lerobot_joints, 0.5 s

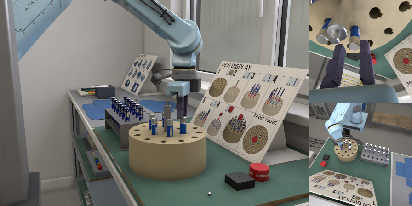R joints 61 40 -41 100 16 61 2, 73 -516 165, 0 0 -100, 71 -70 0, 24. Torso joints 524. Camera -627 -163 350, 92 -35 -20, -36 -93 0
{"j1.pos": 60.6, "j2.pos": 39.8, "j3.pos": -41.4, "j4.pos": 100.4, "j5.pos": 15.6, "j6.pos": 61.1, "j7.pos": 2.4, "grip.pos": 33, "t1.pos": 524.4}

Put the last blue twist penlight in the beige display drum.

{"j1.pos": 53.8, "j2.pos": 35.7, "j3.pos": -41.9, "j4.pos": 96.1, "j5.pos": 8.0, "j6.pos": 69.0, "j7.pos": 4.2, "grip.pos": 33, "t1.pos": 524.3}
